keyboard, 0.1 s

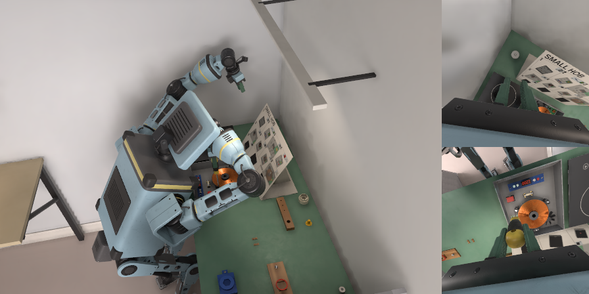R -123 1218 1192, 0 100 0, -11 0 99, 31. L 21 1101 1605, 27 96 12, 44 -1 -90, 22. Base. Camera 1454, -5 68 73, 100 8 0

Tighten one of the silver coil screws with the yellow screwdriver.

R> d1 q8 x9
